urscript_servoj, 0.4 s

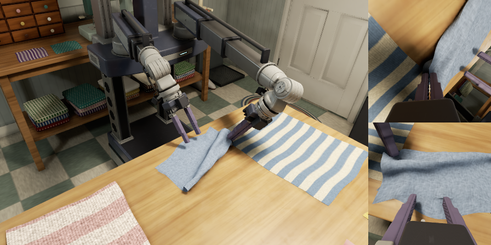R joints 15 25 37 18 -59 -31, 631 -257 833, 56 13 -82, 20 -98 -2, 47. L joints -17 200 210 29 -110 -8, 714 -152 831, -46 -33 -83, -38 -77 52, 2. Torso joints 538. Camera 1182 -717 1417, -63 49 -60, 61 79 1
servoj([0.2579, 0.025, 0.037, 0.3192, -1.0354, -0.5412]) # right
rq_move(105) # right
servoj([-0.3045, 0.200, 0.210, 0.5017, -1.9150, -0.1436]) # left
rq_move(248) # left
set_torso([0.538])

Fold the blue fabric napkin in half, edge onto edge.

servoj([0.2248, 0.020, 0.032, 0.2447, -1.0091, -0.4334]) # right
rq_move(238) # left
